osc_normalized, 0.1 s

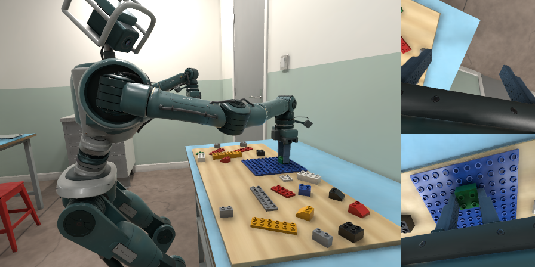R 618 -154 40, 0 0 -100, -17 -99 0, 31. L 398 319 182, 0 0 -100, 0 100 0, 110. Base. Camera 80 -852 325, 28 94 -21, 95 -30 -5

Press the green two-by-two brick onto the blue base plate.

[0.000, -0.005, 0.000, 0.000, 0.000, 0.000, 0.99, 0.000, 0.000, 0.000, 0.000, 0.000, 0.000, -1.00, 0.000, 0.000, 0.000]
